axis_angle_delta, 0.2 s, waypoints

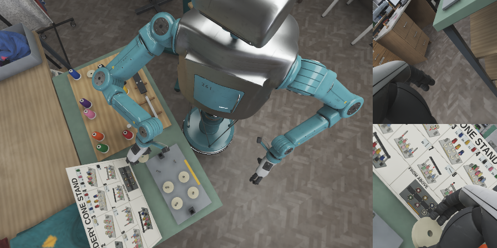R 475 -196 145, 0 0 -100, 87 -50 0, 48, tips 15 15 125, 21 77 126, 4 78 125. L 295 325 -14, 0 0 -100, -100 0 0, 96, tips 15 12 123, 21 -106 124, 4 -106 125. Base. Camera 477 44 928, -27 -15 -95, -41 91 -3

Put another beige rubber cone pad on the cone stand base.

right position: 2.0 5.2 0.1; rotation: 0.00 0.00 1.00 2.0; gripper: 3.3; thumb: 0.1 1.1 -0.1; index: -0.1 -1.0 -0.1; middle: 0.0 -0.3 -0.1
left position: 0.0 0.0 0.0; rotation: -0.88 -0.44 -0.17 0.1
base: 0.0 0.0 0.0
